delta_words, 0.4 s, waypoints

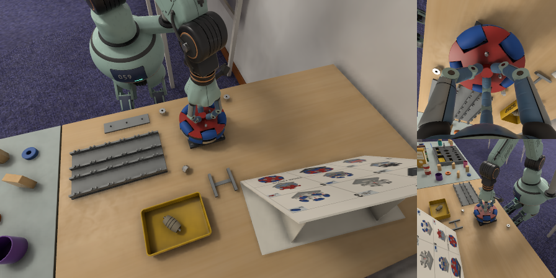R -5 487 371, 0 100 2, 31 2 -95, 17, tips 0 -16 146, 15 9 146, -14 8 146. Base. Camera 572, 2 86 50, 100 -3 0

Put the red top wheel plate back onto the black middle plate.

R right 0 open 10t500494500i505503501m495503501 B500500500
